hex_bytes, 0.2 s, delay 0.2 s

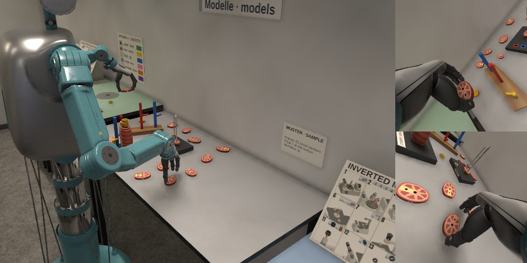R -108 713 1175, 0 100 0, 28 0 96, 80, tips 15 -1 125, 22 94 126, 4 94 126. L -379 526 1738, 1 100 0, -91 1 -41, 55, tips 15 -10 124, 21 -79 125, 4 -80 125. Base. Camera 750, 0 41 91, 100 0 0

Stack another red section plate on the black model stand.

8008008008008008002C98008008008008008008008008009A771B8007F3805996955800800800800800800800800800800800800
